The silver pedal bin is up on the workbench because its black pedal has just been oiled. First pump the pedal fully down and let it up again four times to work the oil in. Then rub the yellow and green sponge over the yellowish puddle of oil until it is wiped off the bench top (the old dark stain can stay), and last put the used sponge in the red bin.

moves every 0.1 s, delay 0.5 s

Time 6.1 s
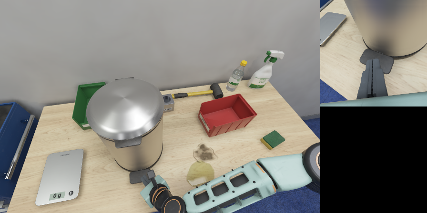C553 R478671286447562558574501567000e594596273

hold
R501503510
R502507518500501500500
R503513520
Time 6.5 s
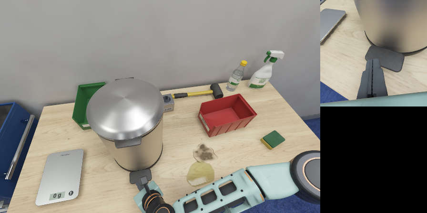C553 R476673284449562559575500566000e590597271

R502515513
R501514506
R500512502
R500510500
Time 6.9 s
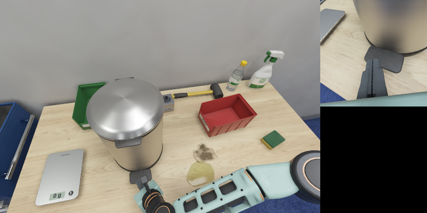C553 R476674288449562559576500566000e591598271

R500510499
R500511499
R500516499
R500522499
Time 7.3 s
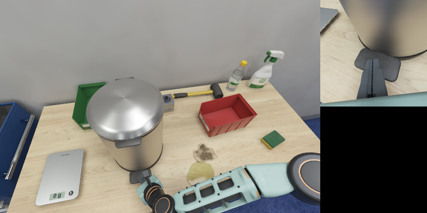C553 R476680291449563559576500565000e591601270

R500525499
R500525500
R500523499
R500518499
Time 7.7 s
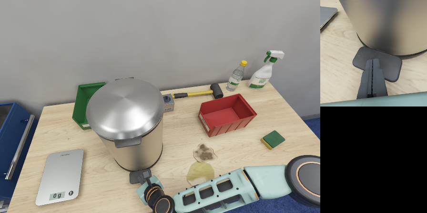C553 R476682291449562560576500565000e590603270

hold
hold
hold
hold
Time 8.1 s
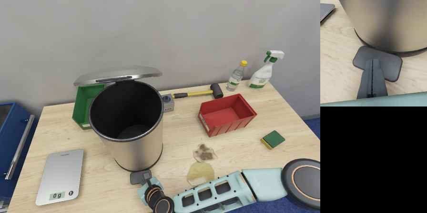C553 R476687291449561560576500565000e589606268

R500503499
R500500499
R500497499
R500493499
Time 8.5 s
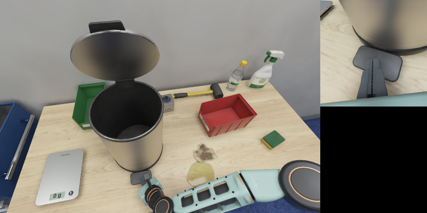C553 R476688291449562560576500565000e589607268

R500491499
R500491499
R500492500
R500492500
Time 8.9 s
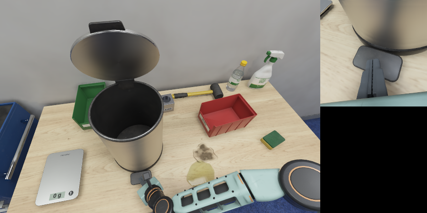C553 R476688291449562559576500565000e589606268

R500493500
R500494500
R500495500
R501495499
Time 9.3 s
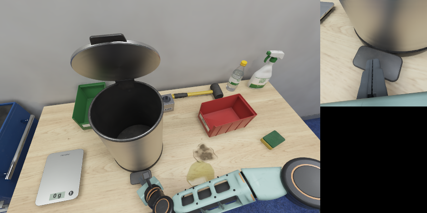C553 R476685291449563559576500565000e590604269

R501495499
R500494500e502500501
R500494500
R500495500
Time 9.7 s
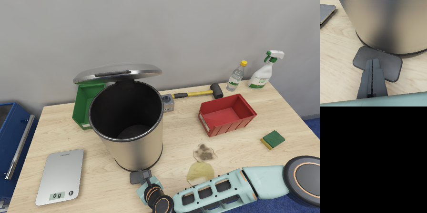C553 R476683291449562559576500565000e590602269

R500496500
hold
R500501500
R501505500
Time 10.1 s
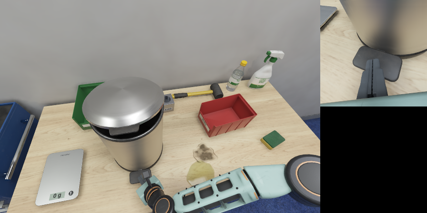C553 R476681291449563559576500565000e591602270

R501509500
R500510500
R500514499
R500520499
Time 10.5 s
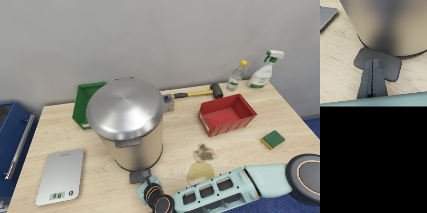C553 R476680291449563559576500565000e591602270

R500524499
R500526499
R500525499
R500522499
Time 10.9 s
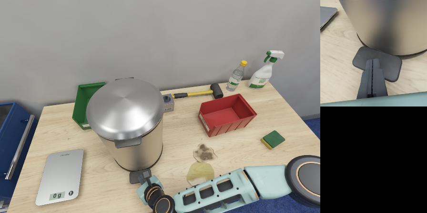C553 R476681291449562560576500565000e591603270

R500513499
R500502499
R500497499
R500493499
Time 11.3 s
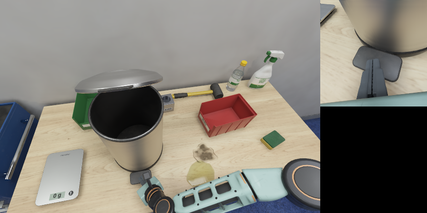C553 R476686291449561560576500565000e590606268

R500491499
R500491499
R500493499
R500492500
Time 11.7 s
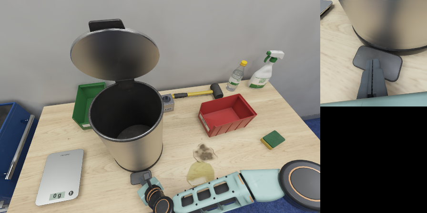C553 R476688291449562559576500565000e590607268

R500493500
R500493500
R500494500
R500494500
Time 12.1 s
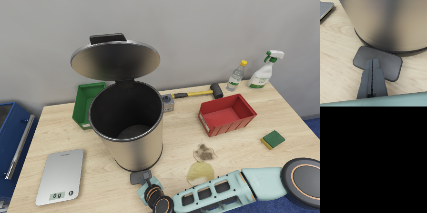C553 R476685291449563559576500565000e590605269

R500495500
R500495500
R500495500
R501495500
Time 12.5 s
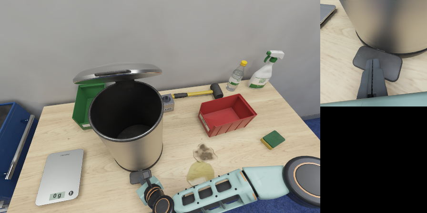C553 R476683291449562559576500565000e590603270

R501496500
R500497500
R500501500
R500505500
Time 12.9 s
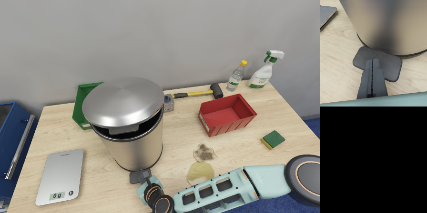C553 R476681291449563559576500565000e591602270

R500509499
R500510499
R500514499
R500520499
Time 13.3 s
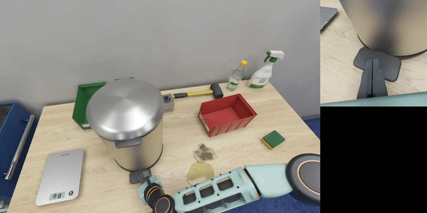C553 R476680291449563559576500565000e591601270

R500524499
R500526499
R500525499
R500524499
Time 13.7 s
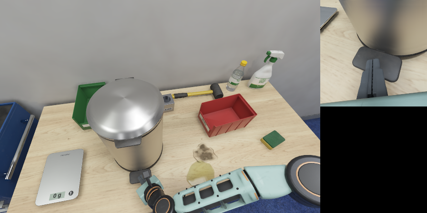C553 R476681291449562560576500565000e590603270

hold
hold
hold
hold
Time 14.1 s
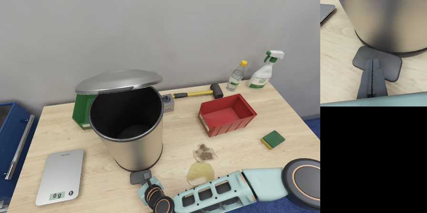C553 R476686291449561560576500565000e590606268

hold
hold
R500505498
R501500498
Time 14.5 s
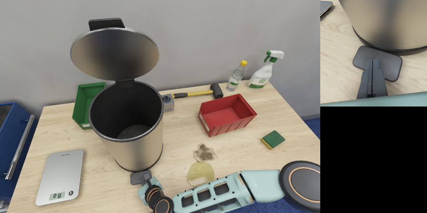C553 R476688291449561560576500565000e589607268

R500497498
R500493498
R500491499
R500491500
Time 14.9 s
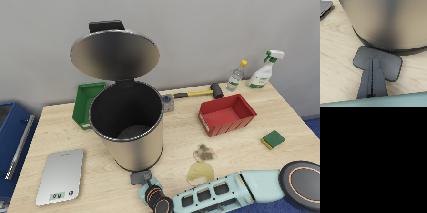C553 R476688291449561560576500565000e589607268

R500492500
R500492500
R500494500
R500494500
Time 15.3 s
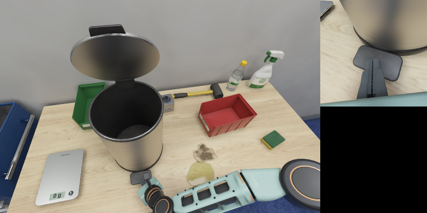C553 R476686291449562559576500565000e590605269

R500495500
R500494500
R501495500
R501494500
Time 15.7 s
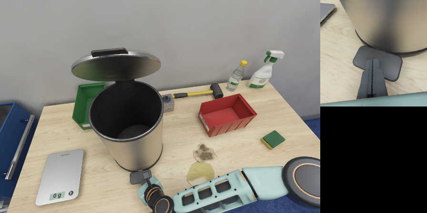C553 R476684291449563559576500565000e590603269

R500495500
R500495500
R500496500
hold
